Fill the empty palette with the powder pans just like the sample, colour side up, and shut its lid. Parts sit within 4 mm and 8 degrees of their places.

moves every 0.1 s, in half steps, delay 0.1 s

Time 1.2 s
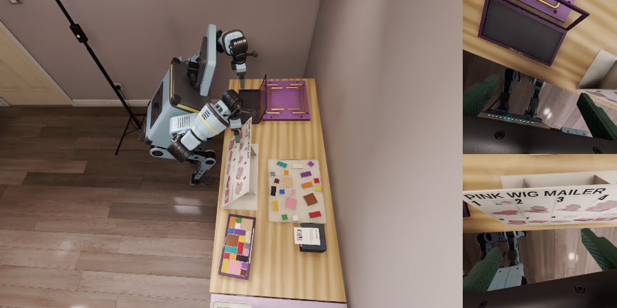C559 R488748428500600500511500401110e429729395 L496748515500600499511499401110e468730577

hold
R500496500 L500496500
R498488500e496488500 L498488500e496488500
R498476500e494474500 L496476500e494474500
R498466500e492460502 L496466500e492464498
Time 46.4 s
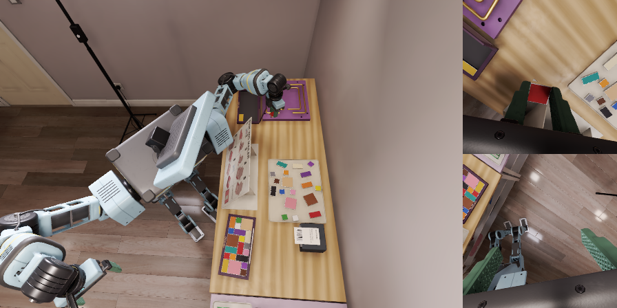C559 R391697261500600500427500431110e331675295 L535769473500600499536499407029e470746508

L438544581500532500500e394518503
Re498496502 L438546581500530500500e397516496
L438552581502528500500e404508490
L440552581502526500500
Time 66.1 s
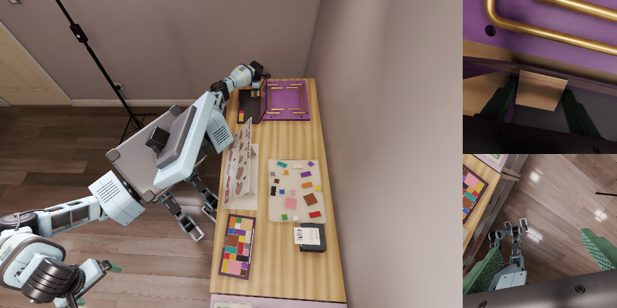C559 R391697261500600500427500431110e331676295 L520823561500600500494500400064e466759506

L497468488
L489450468
L484438444
L482430428
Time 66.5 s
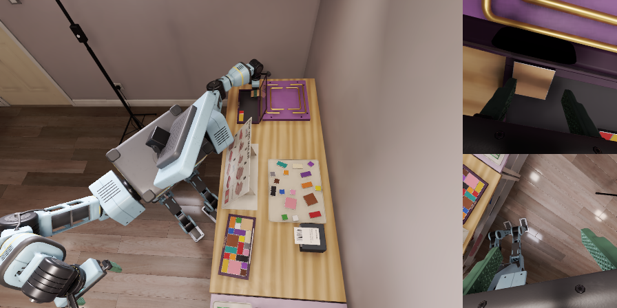C559 R391697261500600500427500431110e331676295 L518813554500600500494500400064e457757507

L482428418
L485432413498504500500
L489434410498510500500
L492436408498514500500
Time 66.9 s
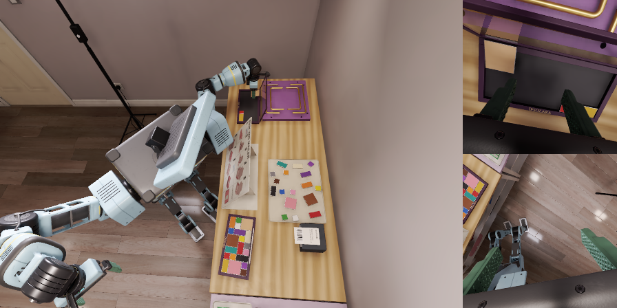C559 R391697261500600500427500431110e331676295 L515798536500600501490501400064e444753506

L495438405498516500500
L501442403498516500500
L505446401498518500500
L510450397498520500500
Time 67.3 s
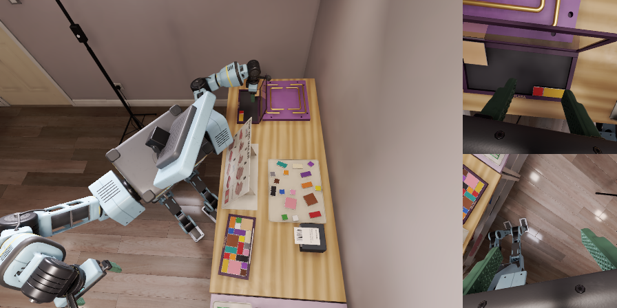C559 R391697261500600500427500431110e331676295 L515786515500600501478501402064e440751506

L516454396498520500500
L524460394498522500500
L530466395498522500500
L535474396498522500500
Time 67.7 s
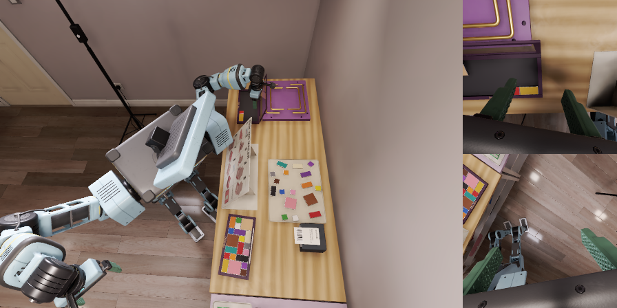C559 R391697261500600500427500431110e331676295 L519777493500600501463501407064e448748508

L538484395498524500500
L540492395498524500500
L538498395500524500500
L538506395500524500500
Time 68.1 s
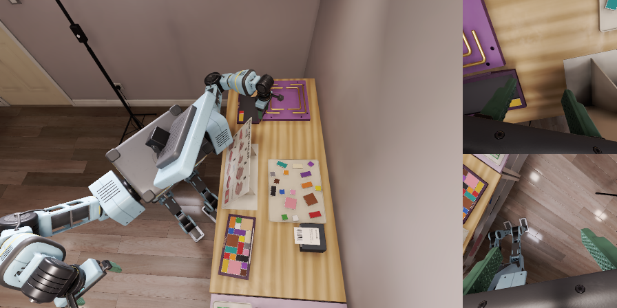C559 R391697261500600500427500431110e331676295 L527775470500600500448500415064e466745509

L540512395498524500500
L540518393498524500500
L536524392500524500500
L532530393500524500500
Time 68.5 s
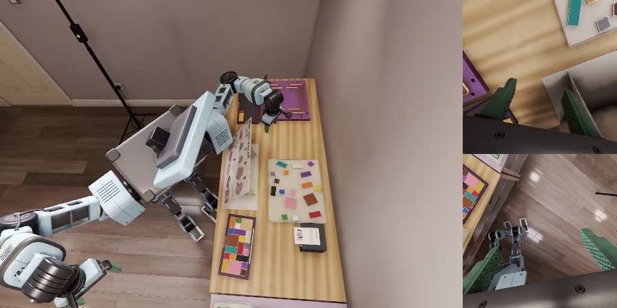C559 R391697261500600500427500431110e331676295 L536779447500600501433500426064e488743504

Re500498500 L528530394498524498500e595496457
L522530397498524498500e587496450
Re500500500 L519532400498524498500e585492447
L515536400500524500500e581488439
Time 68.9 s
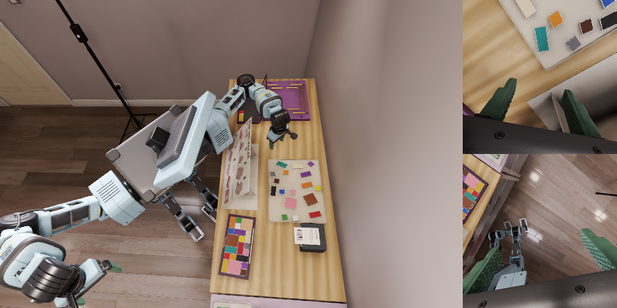C559 R391697261500600500427500431110e331676295 L541786425500600500421500439064e508741494

L515536399500524500500
L514538397498524500500
L514540397498522498500
L514538395500520498500
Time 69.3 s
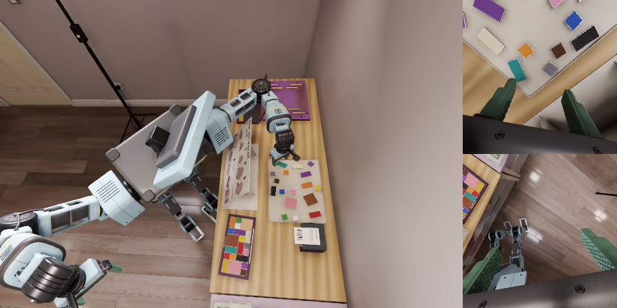C559 R391697261500600500427500431110e331675295 L544794402500600500411500454064e525736477

L512536395500520500500
L509536394498520500500e555468396
L508540396498520500500e546470392
L505540394498518498500e537474388
